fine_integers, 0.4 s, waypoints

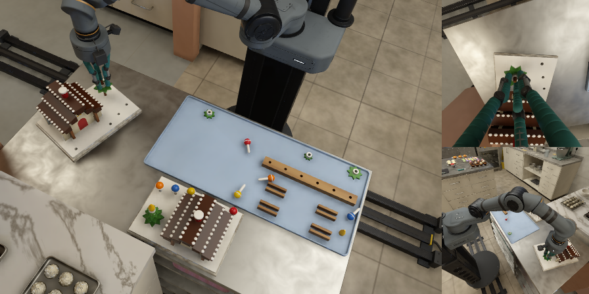R 480 -429 86, 0 0 -100, -48 88 0, 16. Base. Camera 1061 177 1008, -50 -16 -85, -43 90 8
48014,-42853,8604,7787,-30432,4,1642,0,0,0

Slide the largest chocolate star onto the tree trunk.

48020,-42854,8350,7795,-30427,32,1303,-1,-10,0
